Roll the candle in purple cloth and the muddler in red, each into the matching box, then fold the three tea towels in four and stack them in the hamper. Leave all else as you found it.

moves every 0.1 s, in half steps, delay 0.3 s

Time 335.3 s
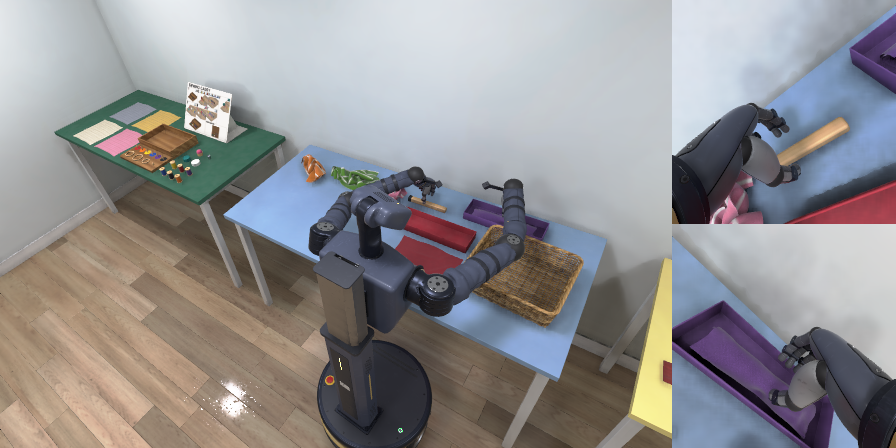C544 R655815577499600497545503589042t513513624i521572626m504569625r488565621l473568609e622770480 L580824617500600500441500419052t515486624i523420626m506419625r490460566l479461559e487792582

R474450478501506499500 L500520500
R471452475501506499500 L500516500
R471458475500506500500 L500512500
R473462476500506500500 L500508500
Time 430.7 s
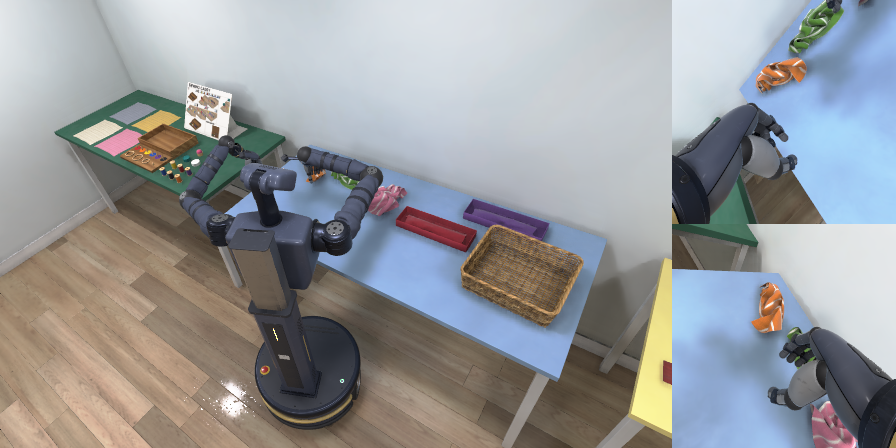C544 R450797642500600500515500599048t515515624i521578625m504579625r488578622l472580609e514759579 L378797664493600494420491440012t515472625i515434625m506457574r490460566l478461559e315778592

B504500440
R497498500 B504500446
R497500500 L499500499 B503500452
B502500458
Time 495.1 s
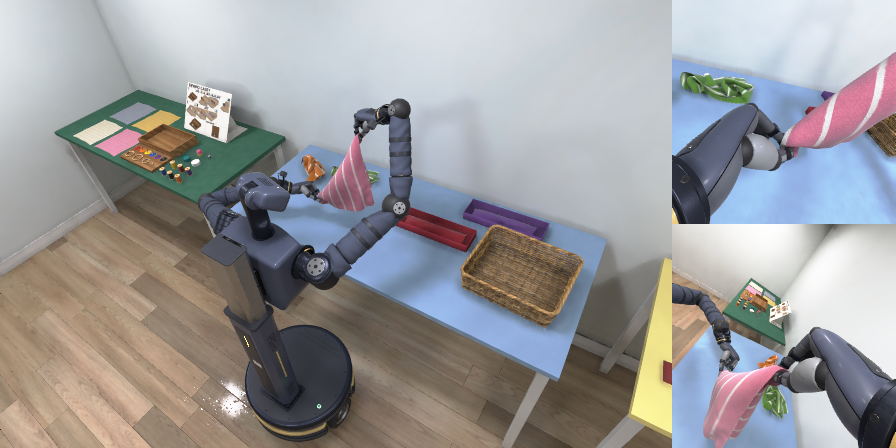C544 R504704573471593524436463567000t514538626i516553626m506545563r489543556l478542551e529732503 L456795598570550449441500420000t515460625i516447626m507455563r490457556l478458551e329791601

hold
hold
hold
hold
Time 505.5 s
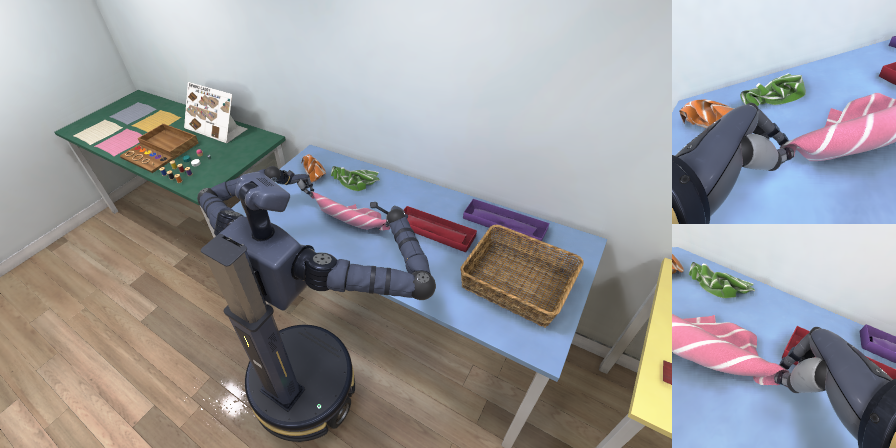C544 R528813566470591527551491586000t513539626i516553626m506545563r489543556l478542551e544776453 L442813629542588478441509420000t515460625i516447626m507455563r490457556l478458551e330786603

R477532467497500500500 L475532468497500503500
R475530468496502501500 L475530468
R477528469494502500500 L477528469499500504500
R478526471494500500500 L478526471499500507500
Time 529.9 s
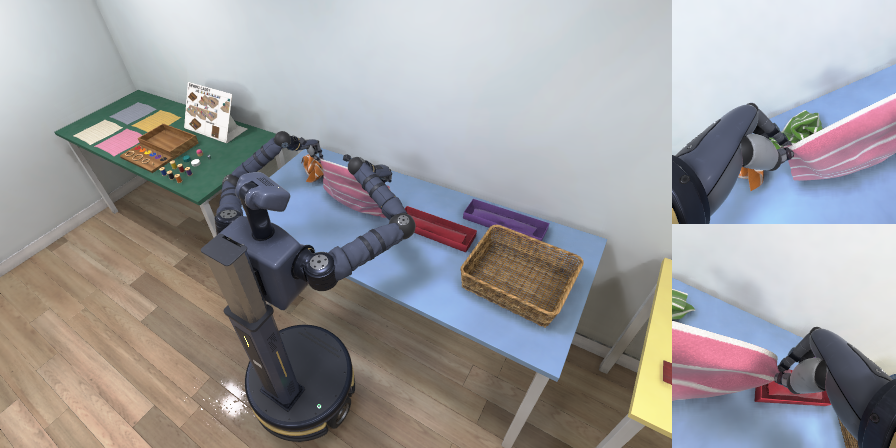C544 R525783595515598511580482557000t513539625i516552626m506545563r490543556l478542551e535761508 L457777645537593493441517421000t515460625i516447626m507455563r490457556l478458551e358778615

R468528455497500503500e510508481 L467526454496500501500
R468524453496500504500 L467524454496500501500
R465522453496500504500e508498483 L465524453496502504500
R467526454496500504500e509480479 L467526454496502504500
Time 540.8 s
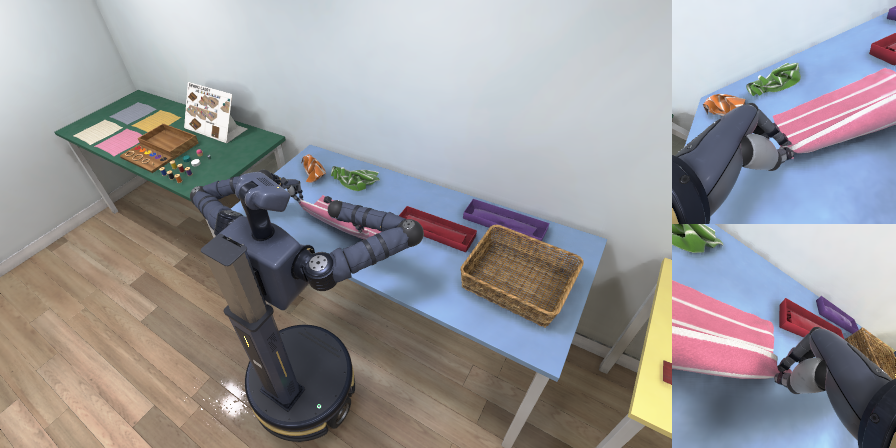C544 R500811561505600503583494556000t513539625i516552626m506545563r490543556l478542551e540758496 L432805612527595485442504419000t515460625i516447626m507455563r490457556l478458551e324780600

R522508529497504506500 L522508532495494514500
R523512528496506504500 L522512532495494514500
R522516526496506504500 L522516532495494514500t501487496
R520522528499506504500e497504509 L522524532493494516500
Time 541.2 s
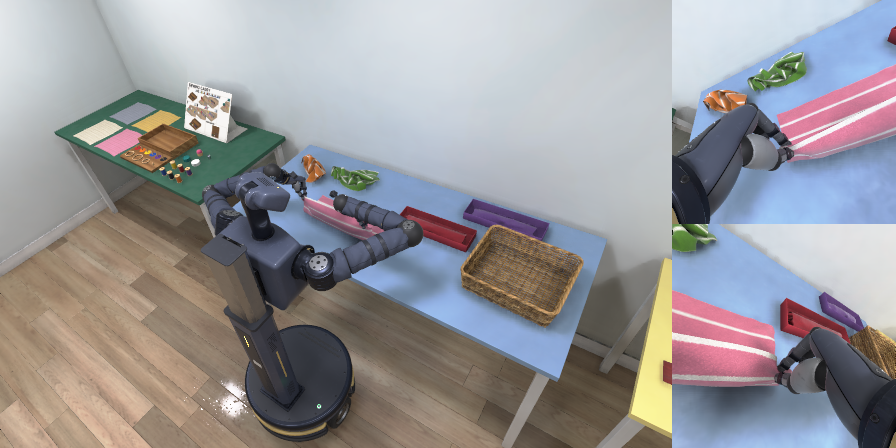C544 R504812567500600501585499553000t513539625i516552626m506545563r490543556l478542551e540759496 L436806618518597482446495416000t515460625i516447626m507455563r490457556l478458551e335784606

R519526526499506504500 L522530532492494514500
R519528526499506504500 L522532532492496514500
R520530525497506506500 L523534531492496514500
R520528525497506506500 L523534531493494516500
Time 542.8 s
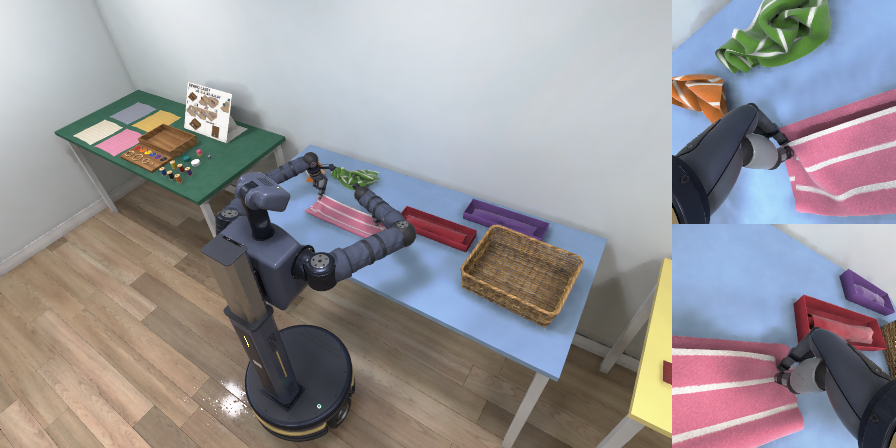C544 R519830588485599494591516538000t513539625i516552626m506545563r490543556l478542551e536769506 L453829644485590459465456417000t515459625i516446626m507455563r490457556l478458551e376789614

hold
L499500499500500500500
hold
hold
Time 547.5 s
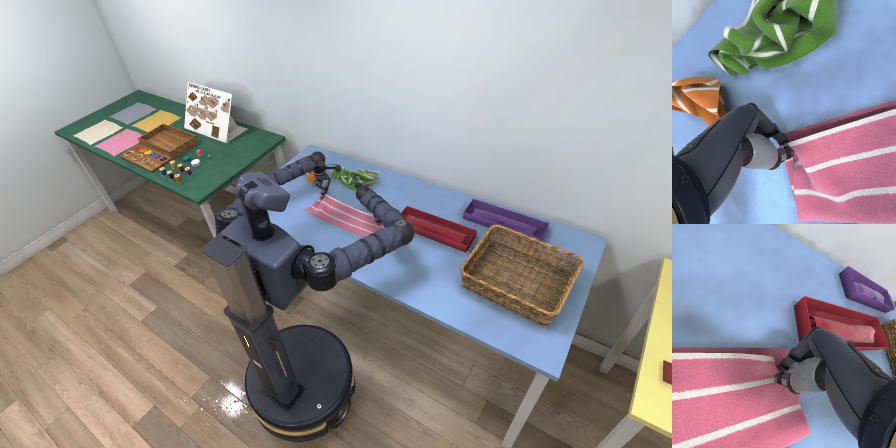C544 R521832590487599495593514534000t513539625i516552626m506545563r490543556l478542551e535770509 L455831647475588459471453417000t515459625i516446626m507455563r490457556l478458551e385787614

R501502501503508491500 L507502504512502525500
R501502501503506494500 L504502504509502520500
L501500501506500511500
hold
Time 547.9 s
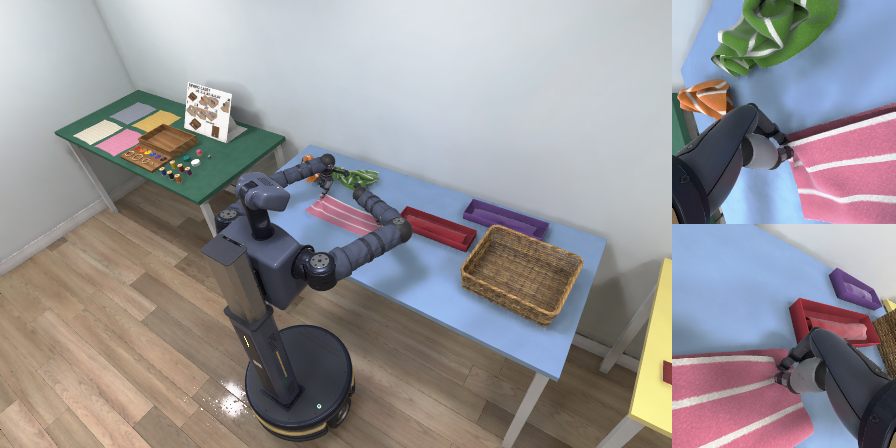C544 R522832591493600498595508529000t513539625i516552626m506545563r490543556l478542551e533769511 L455832648457584468480456413000t515459625i516446626m507455563r490457556l478458551e395784612

hold
hold
Ri502487495r499500500
Rt503507497i501494498m500500502r499499502l500500501 Lt501493497i502508497m500500502r500500501l500500501
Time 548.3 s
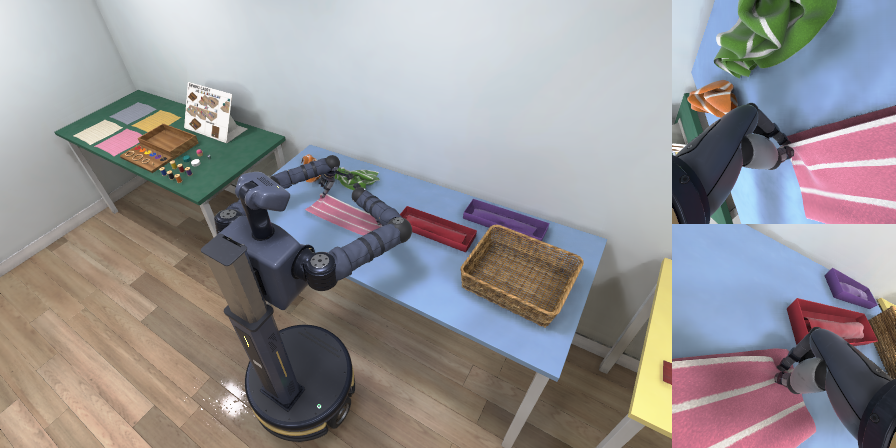C544 R522833591495600499596506527000t513539625i516552626m506545563r490543556l478542551e533770512 L456832648451582471482458411000t515459625i516446626m507455563r490457556l478458551e400782611

Rt502493499i499509500m500499507r500498506l501499504 Lt500505499i500497499m500501507r500502506l501501503
R500500500t502481500i499521500m500499507l501498507 Lt500513500i499487500m500500508r500502505l501502507
Rt502480500i499523500m500500506r500499507l500499504 Lt499515500i498487499m500500506r500501507l500501504
Rm500500502 Lm500499503
Ri499505499m500500502r500499503l500500502 Lt500504500m500500502r500500504l500500502
Rt500499500m500499503r500500502 Li500499500
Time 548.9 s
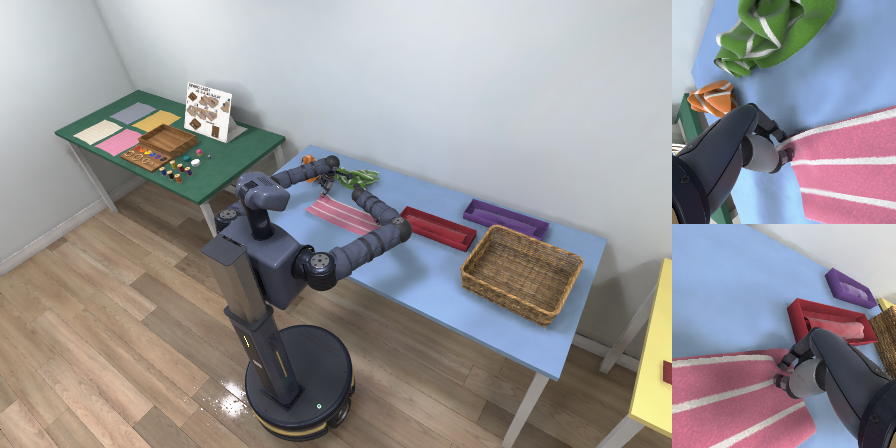C544 R522833591494600499596506527005t515532625i516560626m506544569r490541561l479540555e533770512 L456832648451582471482458411000t515464624i516443626m507456569r490459561l479460554e400782611

R500500500r500500501
Rm500500502 Lm500501501l500500501
Rl501499501
Lm500501501
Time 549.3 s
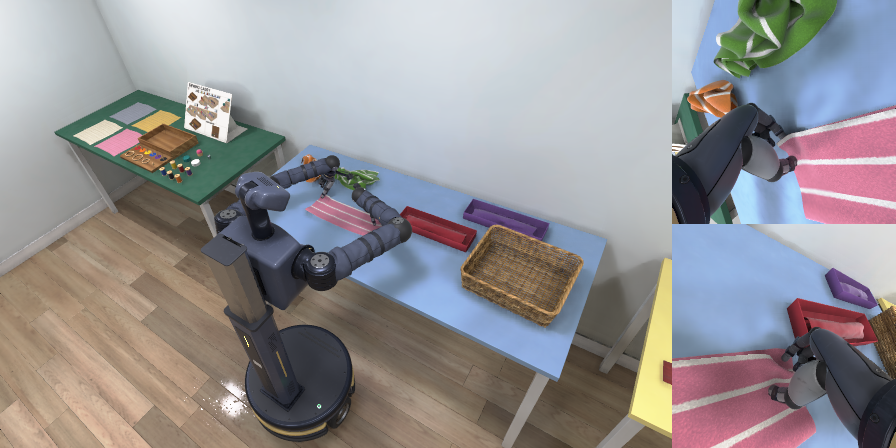C544 R522833591494600499596506527026t515518625i515575625m506544572r490540566l478540559e533770512 L455832648451582471482458411015t515474624i515432625m507455573r490460566l478460558e400782611

Ll501501501
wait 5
L496496513
L492490523
L491482524500502497500
L492478520503506494500
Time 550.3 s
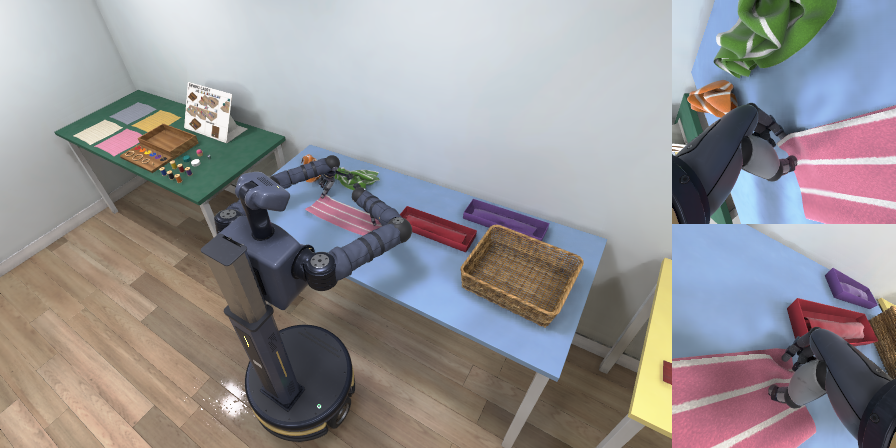C544 R522833591494600499596506527026t515519625i515575625m506543574r490540566l479539560e533770512 L455832649451582471482458411014t515474624i515433625m507457574r490460566l479461560e400782611

L495474514507512487500
L495472509509518479500
L493472504511518477500
L493472504511518477500
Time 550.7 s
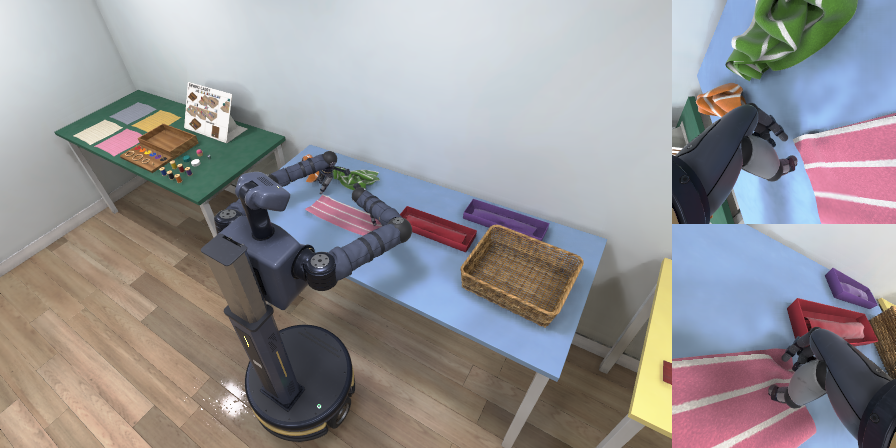C544 R522833591494600499596506527026t515519625i515575625m506543574r490540566l479539560e533770512 L454828653453584473478459411014t515474624i515433625m507457574r490460566l479461560e398780612

L496470501511518477500
L497472500509516479500
L497476500507514481500
L497480500505512486500
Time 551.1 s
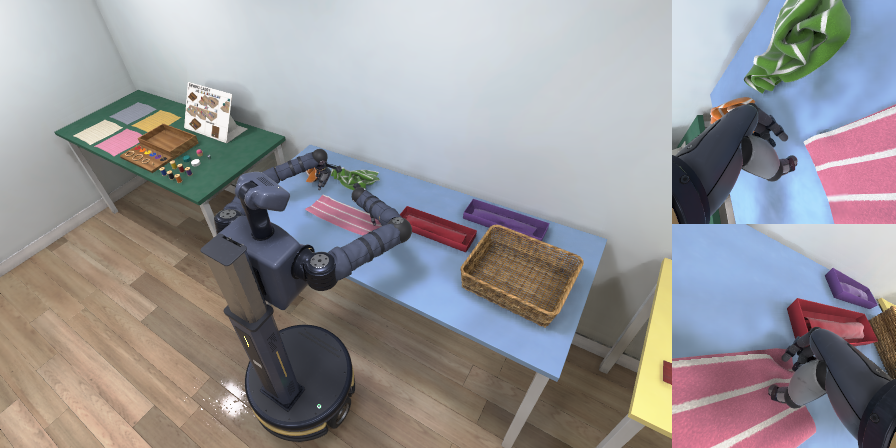C544 R522833591494600499596506527026t515519625i515575625m506543574r490540566l479539560e533770512 L453822655465593486460472413014t515474624i515433625m507457574r490460566l479461560e386781615

L499488499
L499496499501502499500
hold
hold
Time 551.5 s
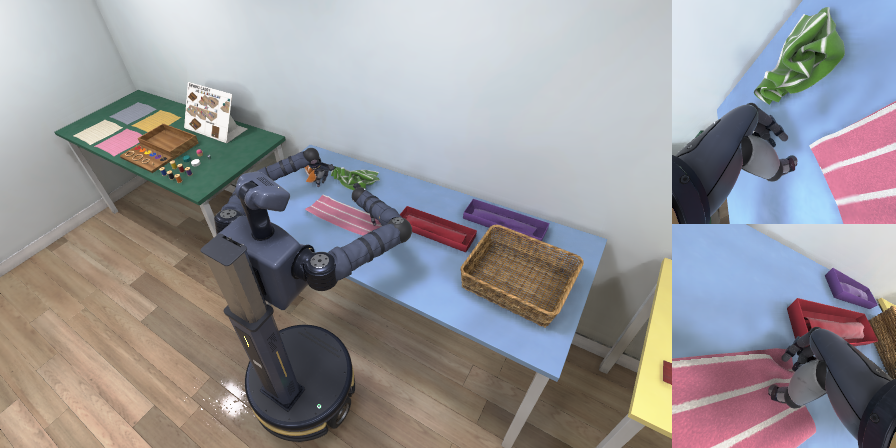C544 R522833591494600499596506527026t515519625i515575625m506543574r490540566l479539560e533770512 L453817656476597494449482416014t515474624i515433625m507457574r490460566l479461560e376781616

Rt500505500i501497501
Rt500506500i501496501
Rt500506500i500495500
Rt500505500i500493500
Rt500505500i500493500
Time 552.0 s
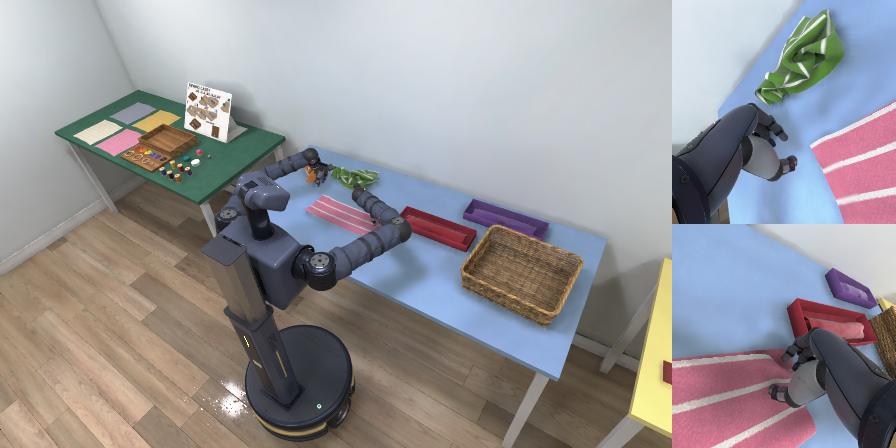C544 R522833591494600499596506527023t515521625i515574626m506543574r490540566l479539560e533770512 L453817655476597495448482416014t515474624i515433625m507457574r490460566l479461560e376781616

Rt500505500i500494500 L500500500
Rt499505500i500493500
Rt499505500i500493500
Rt500505500i501493500
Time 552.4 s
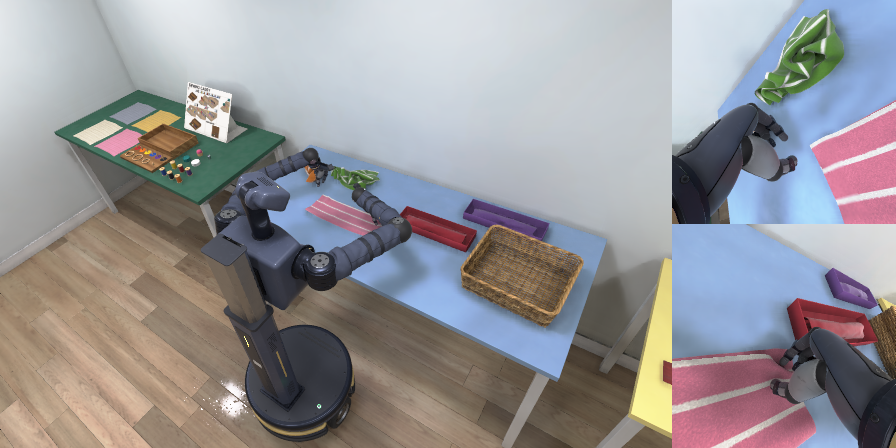C544 R522833591494600499596506527012t516528625i515566626m507544574r490540566l479539560e533770512 L453817655476597495448482416014t515474624i515433625m507457574r490460566l479461560e376781616

Rt500505500i501493500
Rt500506500i501493500
Rt500506500i501493499
Rt500506500i501492498
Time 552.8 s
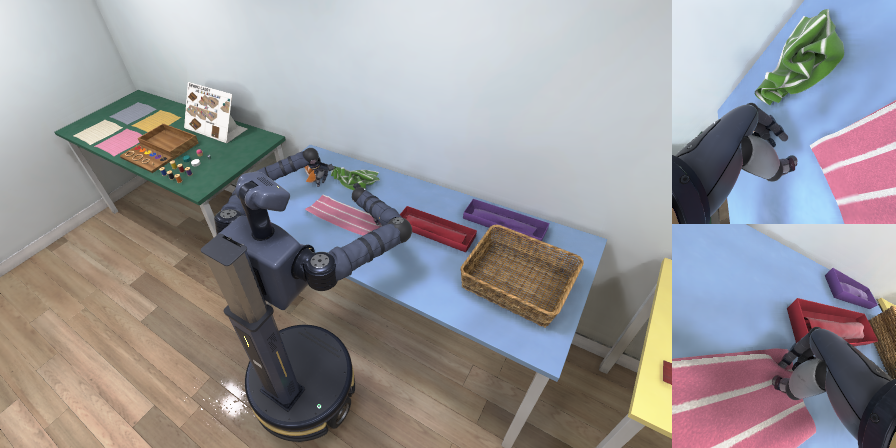C544 R522833591494600499596506527002t515534625i516558626m507544574r490540566l479539560e533770512 L453817655476597495448482416014t515474624i515433625m507457574r490460566l479461560e376781616

Rt500507499
Ri500497499
Rt500509497i501493498m500500499r500500499l500500499
Rt501513496i502488496m500500497r500500497l500500498
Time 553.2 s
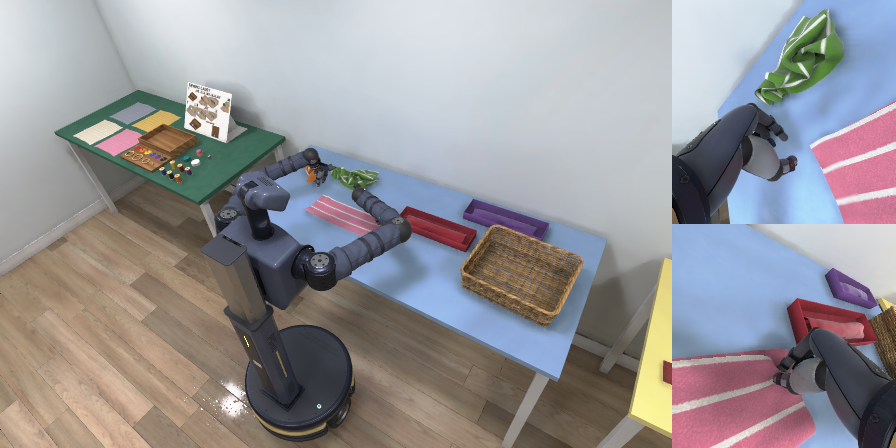C544 R522833591494600499596506527000t515538626i516553626m507544574r490540566l479539560e533770512 L453817655476597495448482416014t515474624i515433625m507457574r490460566l479461560e376781616

Rt501515495i502486495l501500497
Rm500500497r500500497
Rm500500497r500500497l501501497
Rm500500497r500500497
Rm500500497r500500497l500500498
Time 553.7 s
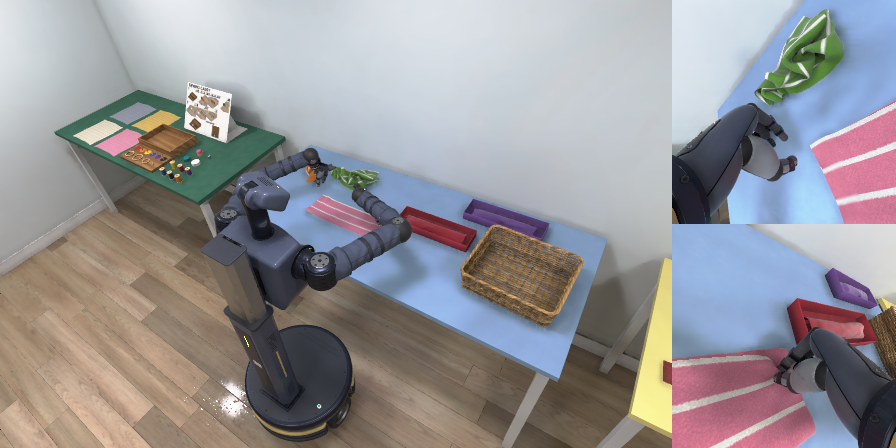C544 R522833591494600499596506527000t514539625i516552626m507544572r490540564l479539557e533770512 L453817655476597495448482416014t515474624i515433625m507457574r490460566l479461560e376781616

Rm500500497r500500497l500500498
Rm500500497l500500498
Rm500500497r500501497l500501498
Rm500500497
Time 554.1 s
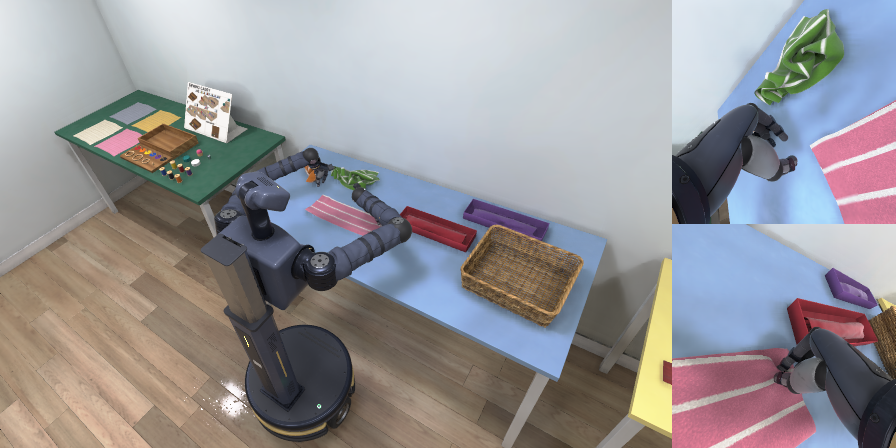C544 R522833591494600499596506527000t514539625i516552626m507544568r490540560l479540554e533770512 L453817655476597495448482416014t515474624i515433625m507457574r490460566l479461560e376781616

Rm500501498l500501499
Rm500501498r500501499l500501499
hold
Rr499502499l500501499
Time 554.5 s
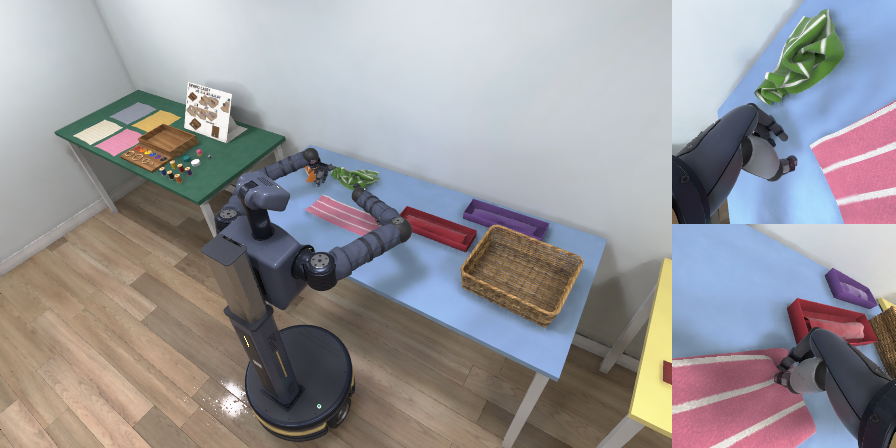C544 R522833591494600499596506527000t514539625i516552626m507544564r490541557l478541552e533770512 L453817655476597495448482416014t515474624i515433625m507457574r490460566l479461560e376781616

hold
hold
hold
hold
R500494500503502491500
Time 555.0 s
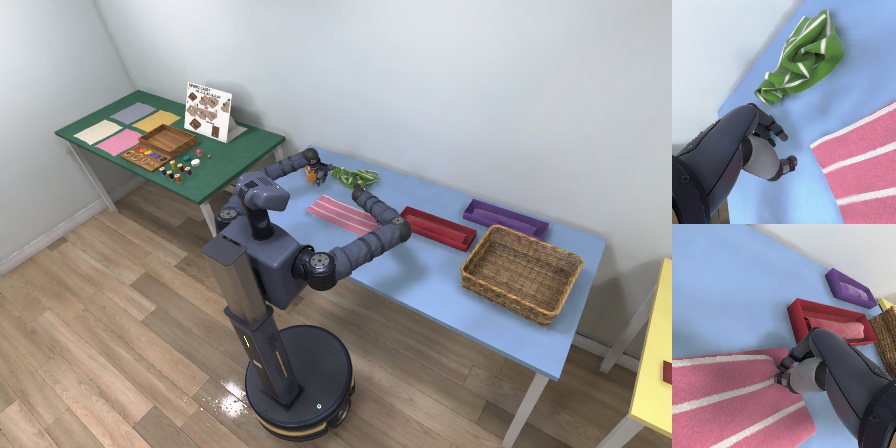C544 R522833591494600499596506527000t513539625i516552626m507545562r490542556l478542551e533770512 L453817655476597495448482416014t515474624i515433625m507457574r490460566l479461560e376781616

R500488500505502483500
R499482499505502477500
R499480499507502476500
R497484500508502472500
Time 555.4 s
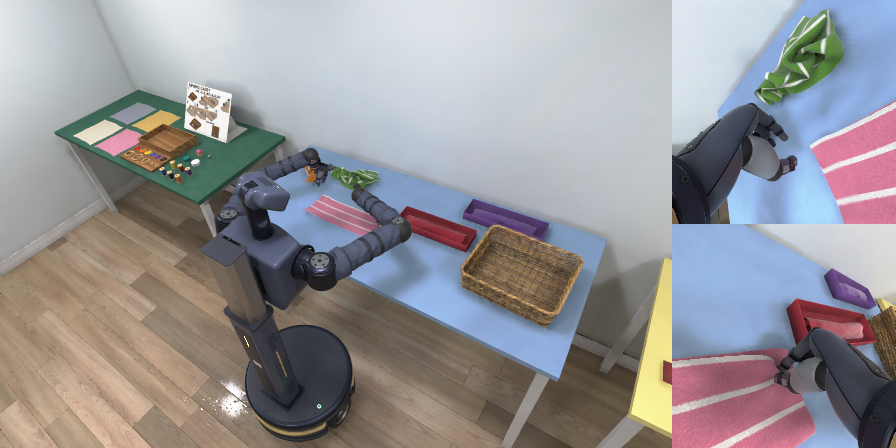C544 R522832591497600499596503527000t513539625i516552626m507545562r490543556l478542551e533769512 L453817655476597495448482416014t515474624i515433625m507457574r490460566l479461560e376781616

R500490500508502469500
R499494499509502467500
R499498499509502467500
R496504499508502469500
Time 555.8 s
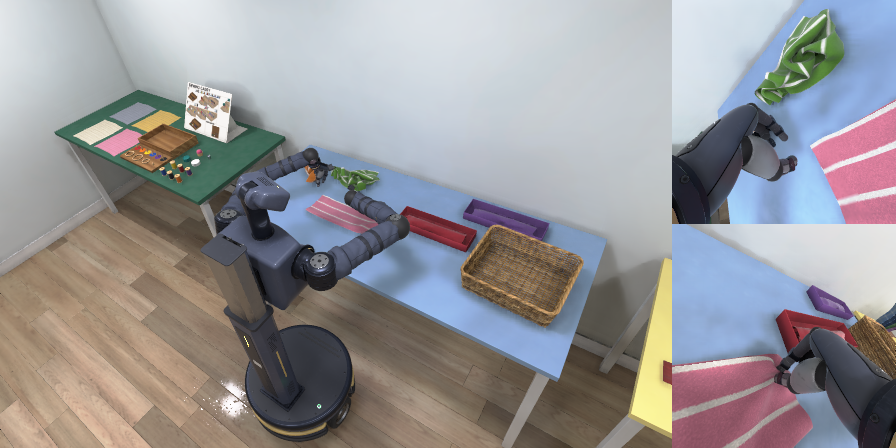C544 R522829591515599504596484525000t513538625i516552626m507545562r490543556l478542551e531768515 L453817655476597495448482416014t515474624i515433625m507457574r490460566l479461560e376781616

R497504500508502469500
R497504500508502469500
R499504499507502473500e476502527
R499504499505502477500 Le499494501
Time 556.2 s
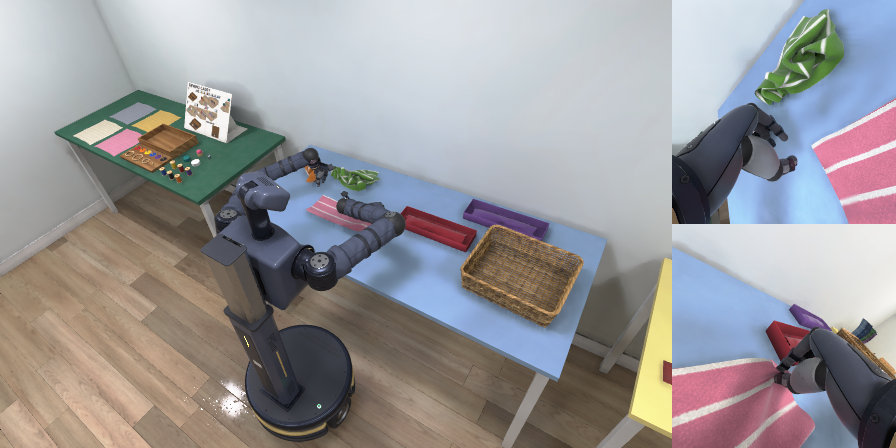C544 R523828591538592510589461522000t513538625i516552626m507545562r490543556l478542551e528768519 L453817655476597495448482416014t515474624i515433625m507457574r490460566l479461560e376781616

R499502499505500480500e483506517
R499500499503500489500
hold
hold
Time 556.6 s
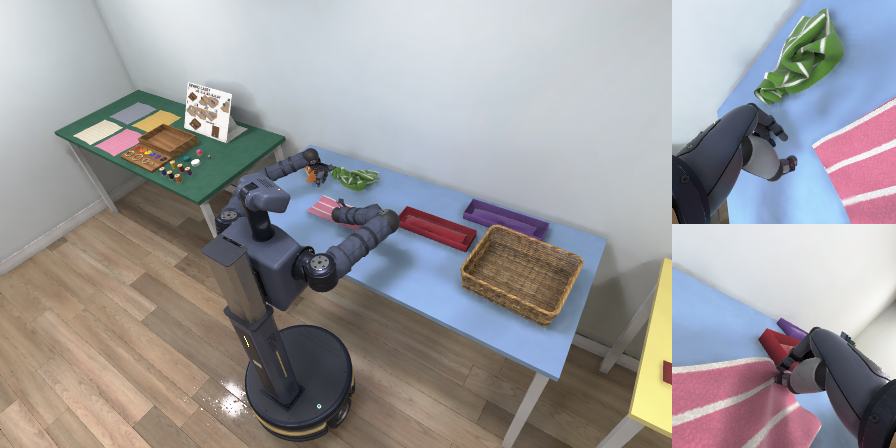C544 R523828591556582513580442519000t513539625i516552626m507545562r490543556l478542551e523769525 L453818655476597494448482416014t515474624i515433625m507457574r490460566l479461560e376781616

hold
hold
hold
hold
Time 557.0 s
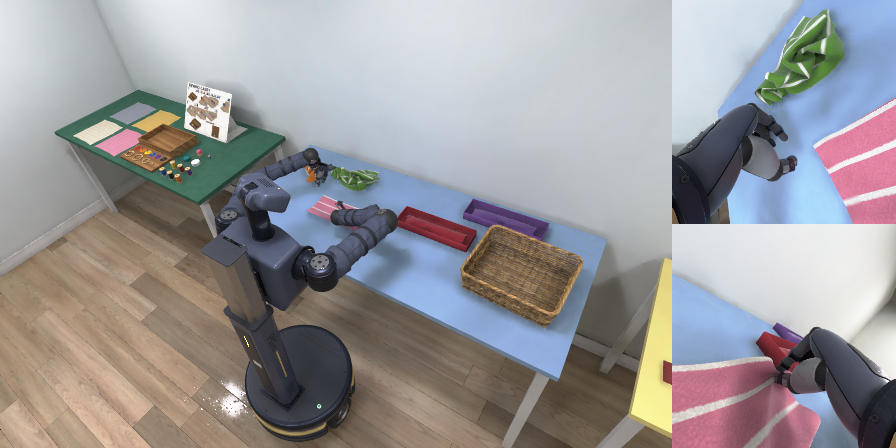C544 R523828591560579514577438518000t513539625i516552626m507545562r490543556l478542551e522770526 L453817656476597495448482416014t515474624i515433625m507457574r490460566l479461560e376781616

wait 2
R500500500
Rt503509496i501492497m500500502r500500501l500499501
Rt503497499i500505500m500499506r500499504l501498504
Rt502487499i498518500m500499510r500498508l501499505
Rt502485500i498518500m500499509r500499505l501498507
hold
Rt500495500r500500502
Ri500501500
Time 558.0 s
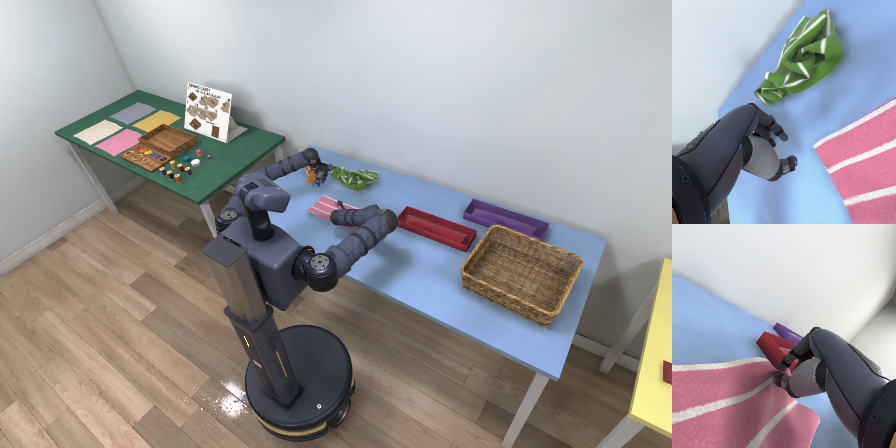C544 R523828591560579514577438518001t515535624i516557626m507544569r490541560l478540554e522770526 L453817655476597495448482416014t515474624i515433625m507457574r490460566l479461560e376781616

Rr500500502
Rr500500502
hold
Rr500499501
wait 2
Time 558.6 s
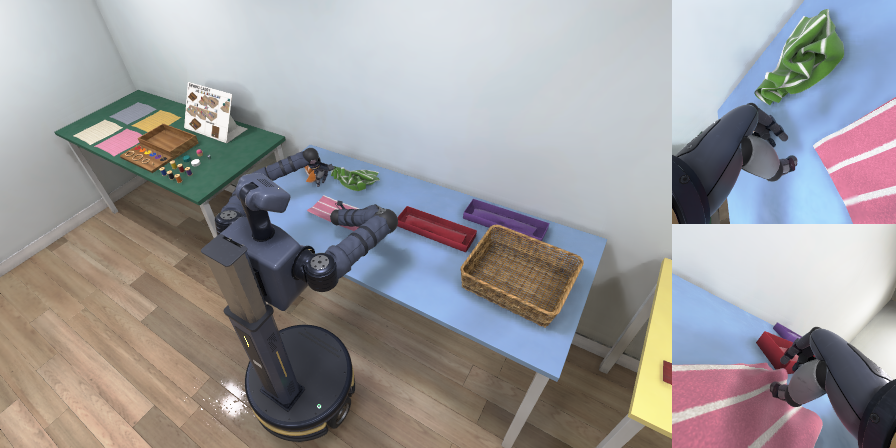C544 R523828591560579514577438518019t515523624i515570626m507543574r490541566l479539559e522770526 L453817655476597495448482416014t515474624i515433625m507457574r490460566l479461560e376781616

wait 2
R489488497
R479474493
R477468489499496501500
R481468488497490506500
R487468485496482510500
R490468482492474514500
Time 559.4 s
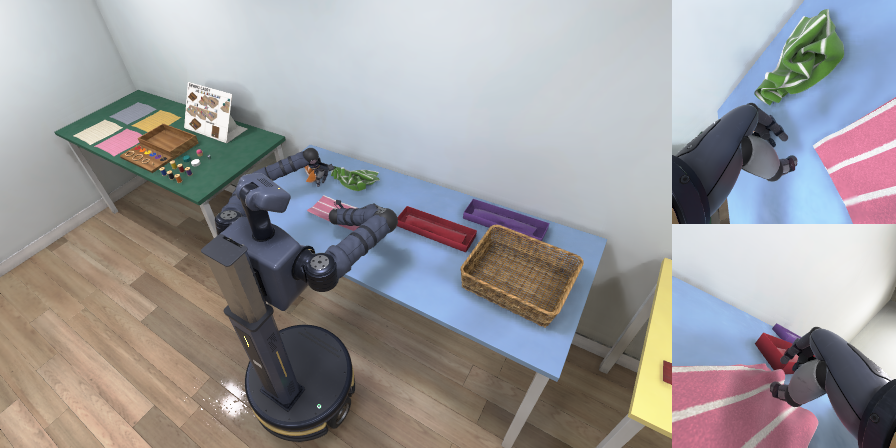C544 R521826591560579514577438518019t515523624i515570626m507543574r490540566l479539559e522769526 L453817655476597495448482416014t515474624i515433625m507457574r490460566l479461560e376781616

R491466480490470516500e539454448
R491468480492470517500e537458444
R493472482492472517500e533462443
R494476486492472514500e530470443
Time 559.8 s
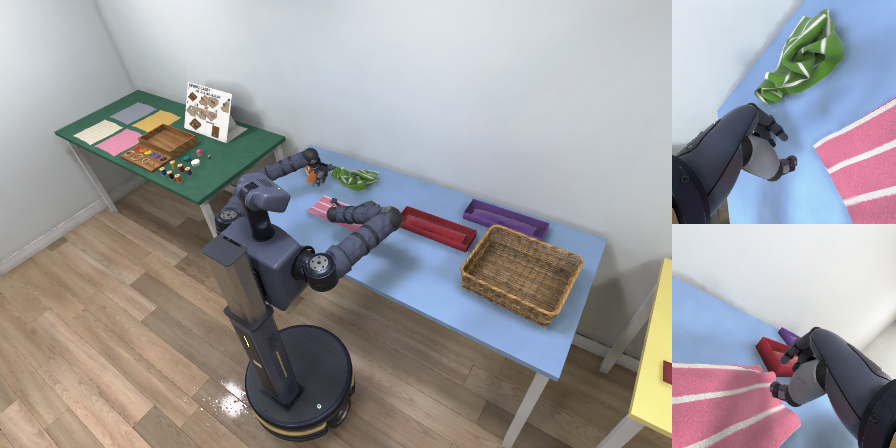C544 R517819588552583519577444530019t515523624i515570626m507543574r490540566l479539559e527763520 L453817656476597495448482416014t515474624i515433625m507457574r490460566l479461560e376781616

R496480487492474514500
R496484487493476513500
R497490489495478511500
R498494493496482510500
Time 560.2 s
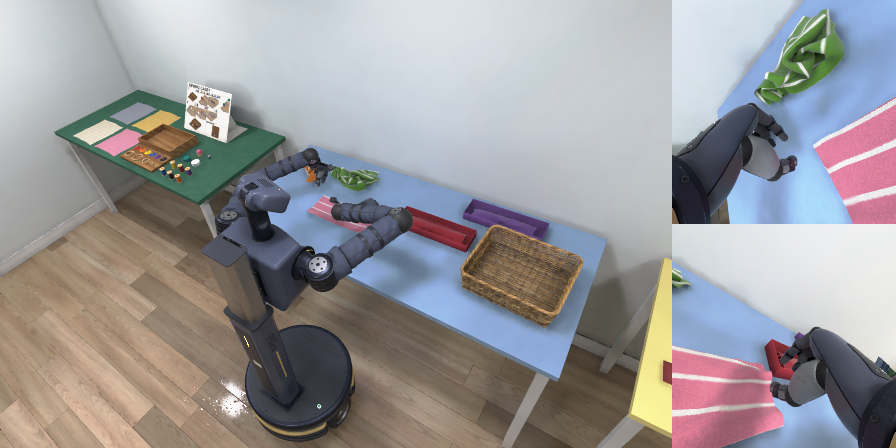C544 R515813584538590523574456550019t515523624i515570626m507543574r490540566l479539559e534755508 L453817655476597495448482416014t515474624i515433625m507457574r490460566l479461560e376781616

R500496497497490506500
hold
hold
R496500501499494501500t500497500i500504500 L504496496499506499500t500505500i500496500
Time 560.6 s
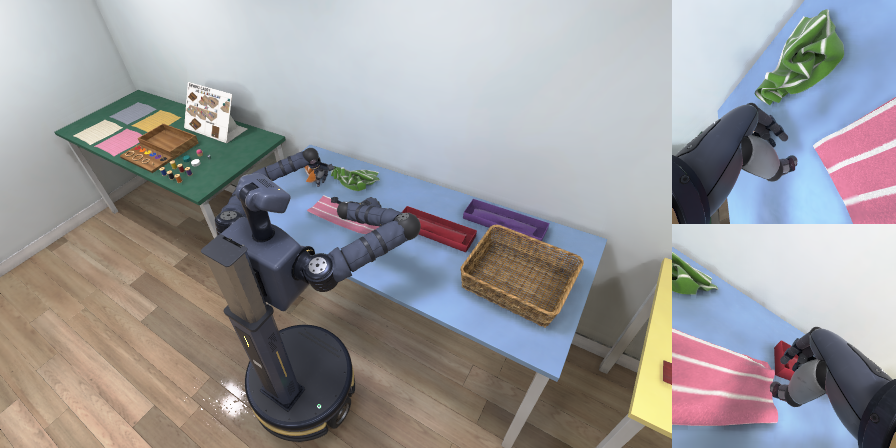C544 R514811582526593524569464563019t515523624i515570626m507543574r490540566l479539559e538753498 L453817655476597495448482416014t515474624i515433625m507457574r490460566l479461560e376781616

R492500503496488501500t500490500i500510500 L511492491500514497500t500513500i500487500
R489500503496484501500 L514490488500518497500
R487500504496480501500 L512492487500518497500
R486500506496478501500 L514492486499520496500
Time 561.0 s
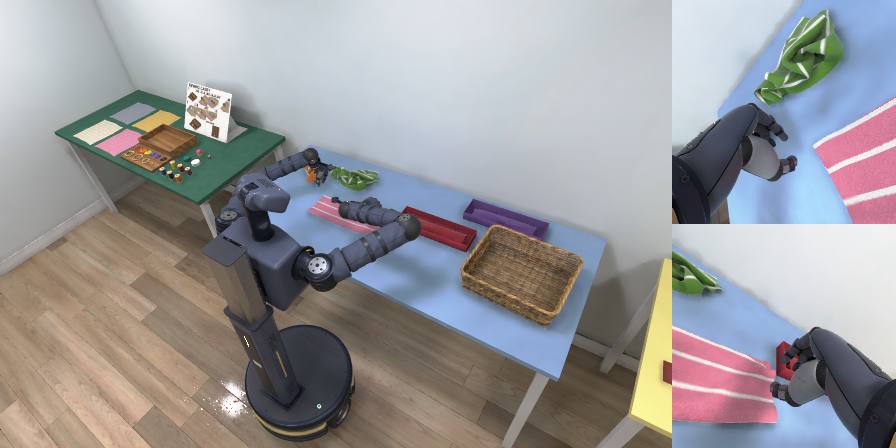C544 R513811582524594524567466566019t515523624i515571626m507543574r490540566l479539559e539753497 L453817655476597495447482417015t515475624i515432625m507457574r490460566l479461560e376781616

R486500506494478503500e503492489 L517492486499522496500
R485500505494476503500e503490486 L518490484499524496500
R483500506494474503500 L519492483499526496500
R482500507494472503500 L521492481499526496500
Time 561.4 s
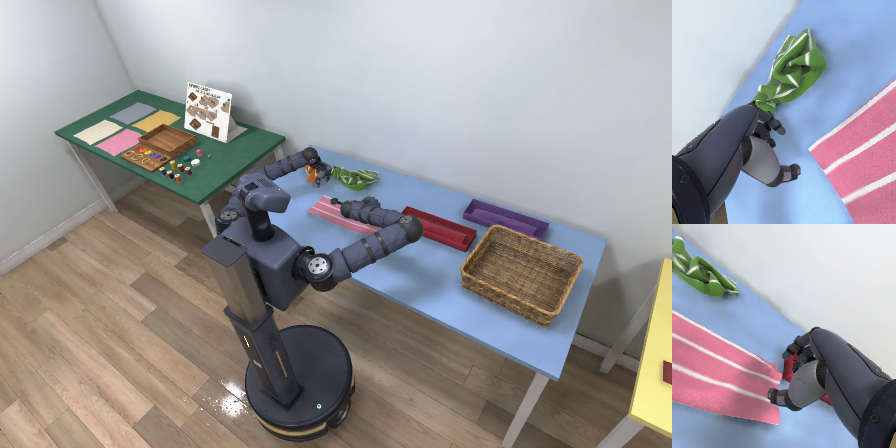C544 R511811583520595524557469576033t515514624i515580626m507543574r490540566l479539559e539753494 L457815653478597498435483425033t515486624i515420625m507457574r490460566l479461560e375781616

R480498509494472503500 L522492480499528496500
R480500509493470502500 L524494478497528494500
R479502507492470503500 L524496478497530494500
R479502507492470503500 L524496478500530494500
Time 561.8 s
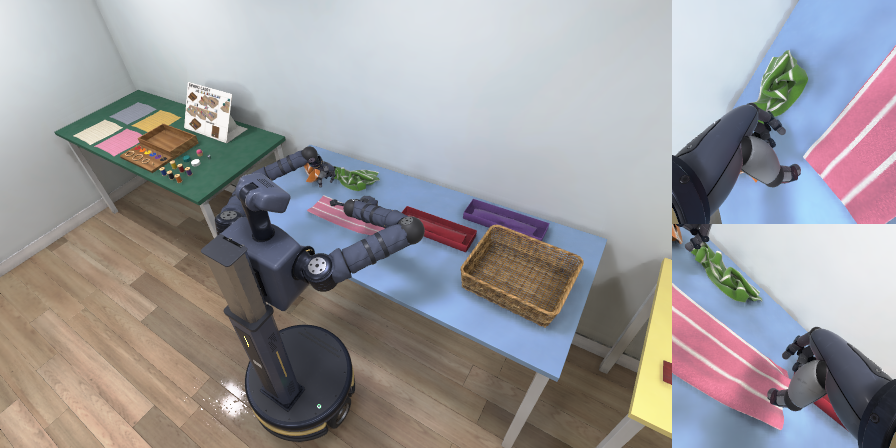C544 R507811585514596523542474587033t515513624i515580626m507543574r490540566l479539559e540751492 L461813649480598501422485439033t515487624i515420625m507457574r490460566l479461560e375781616

R479502510493468504500e496486501 L525498477500530494500
R478502512493468504500 L526498475497532494500
R478502512492468503500 L525500477497532494500
R476502510493466502500 L525500477497532494500
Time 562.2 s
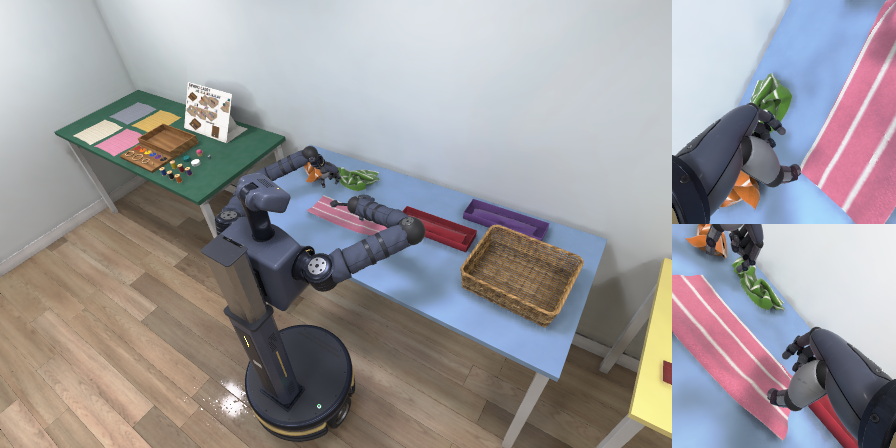C544 R502812587507598519523480595033t515513624i515580626m507543574r490540566l479539559e540750490 L466813645484599503410487458033t515487624i515420625m507457574r490460566l479461560e377782616

R478502512494466500500 L526500475499532496500
R478504512496468499500 L528502474499532496500
R476506510494468497500 L529504475497534497500
R476508510496468496500 L529508475494534497500
